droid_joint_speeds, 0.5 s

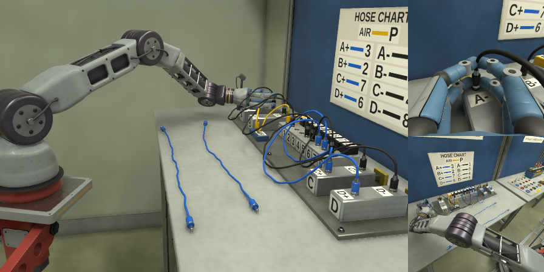R joints 30 65 63 -109 65 -141, 934 -616 93, 1 -100 -4, -100 -1 4, 0, tips 19 -2 147, 18 6 147, -18 12 146, -18 -12 146. Torso joints 330. Base. Camera -469 -620 402, 93 18 -32, 19 -98 0

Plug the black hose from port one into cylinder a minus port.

[0.00, 0.02, -0.01, 0.00, 0.00, 0.01, 1.00, 0.000, 0.000, 0.000, 0.000, 0.000, 0.000, 0.000, 0.000, 0.000, 0.000, 0.000, 0.000, 0.000, 0.000, 0.000, 0.000]
